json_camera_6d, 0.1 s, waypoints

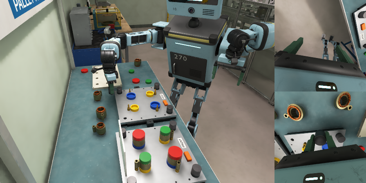R -153 -10 1084, 0 83 55, -32 -52 79, 34. L 448 -61 930, 0 84 55, -83 -30 46, 110. Base. Camera 1589, 0 -84 -55
{"right": {"position": [-0.153, -0.010, 1.084], "rotation": [-0.947, 0.180, -0.267, -0.322, -0.524, 0.788], "gripper": 0.034}, "left": {"position": [0.448, -0.061, 0.930], "rotation": [-0.554, 0.458, -0.695, -0.832, -0.301, 0.465], "gripper": 0.110}, "base": [0.000, 0.000, 0.000]}

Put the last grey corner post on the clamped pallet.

{"right": {"position": [-0.153, -0.012, 1.084], "rotation": [-0.948, 0.181, -0.260, -0.317, -0.518, 0.794], "gripper": 0.000}, "left": {"position": [0.448, -0.060, 0.931], "rotation": [-0.554, 0.458, -0.695, -0.833, -0.302, 0.465], "gripper": 0.110}, "base": [0.034, 0.039, 0.101]}
